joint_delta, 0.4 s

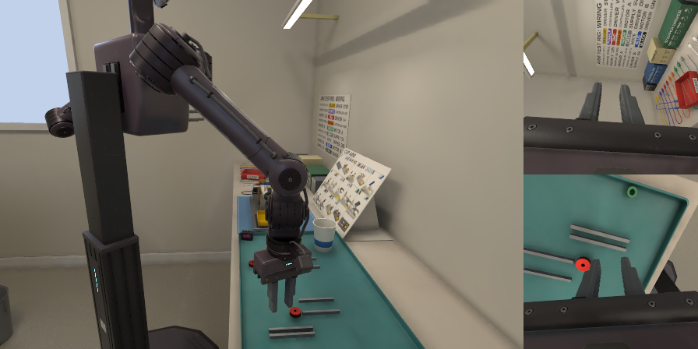R joints 89 136 -131 92 -48 0 -22, 2 -603 931, 0 1 -100, -92 38 0, 27. L joints -49 34 28 141 -11 2 133, 445 262 1259, 94 -35 1, 1 0 -100, 24. Torso joints 915. Base. Camera -413 -919 1349, 72 65 -26, 67 -74 2

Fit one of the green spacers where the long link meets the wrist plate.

R585476443293492575551500 L501500498498501501498500 T501 B500500500
